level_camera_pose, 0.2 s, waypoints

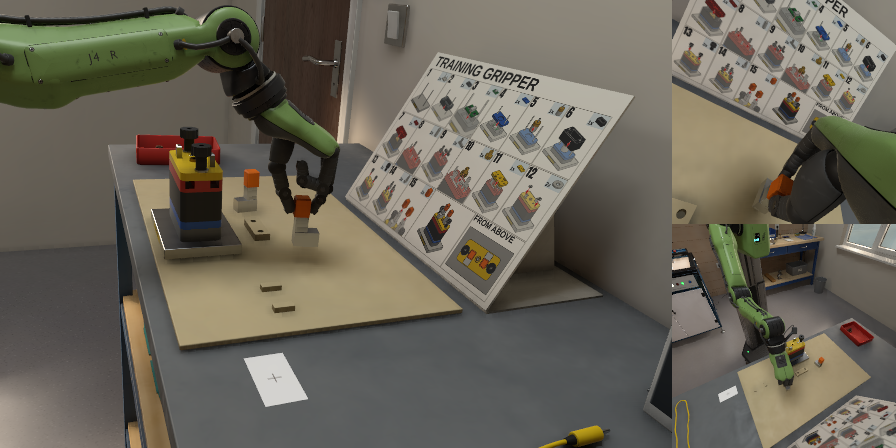R -21 252 721, -1 100 1, 98 0 18, 5, tips 15 33 124, 16 63 125, 6 44 68, -10 40 60. Base. Camera 340, 3 36 93, 100 -9 0
R495563430499600501598500518005t500500500i500500500m500500500r500500500 B500500500

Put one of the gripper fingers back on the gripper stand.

R493552431500600501599500517000t502512497i501488496m500500498r500501498
